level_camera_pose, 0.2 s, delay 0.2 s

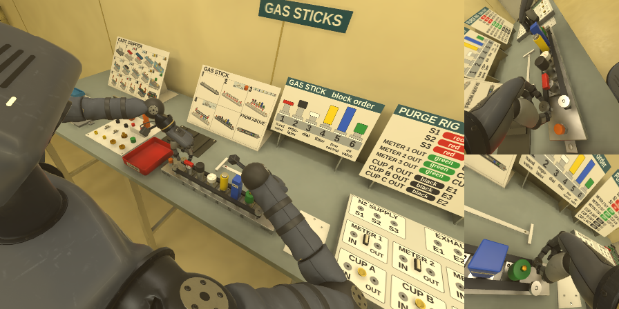R 161 604 467, 1 100 1, 74 -2 67, 1, tips 13 35 122, 16 59 123, 6 43 73, -10 41 63, -21 39 58. L -144 612 649, 0 100 0, -97 0 24, 14, tips 17 -27 124, 15 -67 126, 6 -45 63, -10 -42 56, -22 -42 51. Base. Camera 1520, 5 66 75, 100 -8 0
R540651367501600501574498567001t500500500i500500500m500500500r500500500l500500500 L464653412500600500403500524014t500500500i500500500m500500500r500500500l500500500 B500500500

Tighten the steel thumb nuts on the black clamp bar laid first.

R540653367500600500561500579026t506481504i498511503m500500502r500500502l501500500 L464650413500600500403500524015t499501500m500502507r500501508l501503507
